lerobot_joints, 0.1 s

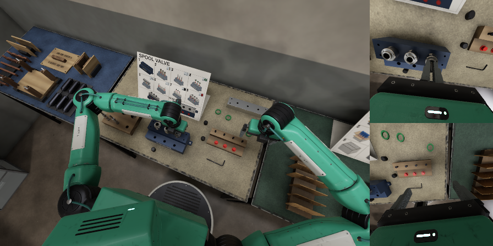R joints 101 59 -85 116 -79 100 -122, 504 -282 233, 0 0 -100, 0 -100 0, 110. L joints 88 31 -87 118 89 -93 81, 469 72 130, 0 0 -100, -10 -100 0, 7. Torso joints 591. Base. Camera 209 -113 942, 36 18 -92, 31 -95 -7
{"right_j1.pos": 100.9, "right_j2.pos": 58.6, "right_j3.pos": -85.4, "right_j4.pos": 115.7, "right_j5.pos": -79.0, "right_j6.pos": 99.7, "right_j7.pos": -121.7, "right_grip.pos": 100, "left_j1.pos": 88.3, "left_j2.pos": 31.4, "left_j3.pos": -86.6, "left_j4.pos": 118.0, "left_j5.pos": 89.5, "left_j6.pos": -92.7, "left_j7.pos": 80.9, "left_grip.pos": 7, "t1.pos": 590.7, "forward.pos": 0.0, "left.pos": 0.0, "turn_left.pos": 0.0}

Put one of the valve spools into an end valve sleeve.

{"right_j1.pos": 100.9, "right_j2.pos": 58.5, "right_j3.pos": -85.4, "right_j4.pos": 115.7, "right_j5.pos": -79.0, "right_j6.pos": 99.7, "right_j7.pos": -121.7, "right_grip.pos": 100, "left_j1.pos": 88.2, "left_j2.pos": 31.4, "left_j3.pos": -86.7, "left_j4.pos": 117.8, "left_j5.pos": 89.4, "left_j6.pos": -92.7, "left_j7.pos": 80.8, "left_grip.pos": 20, "t1.pos": 590.6, "forward.pos": 0.0, "left.pos": 0.1, "turn_left.pos": 0.0}
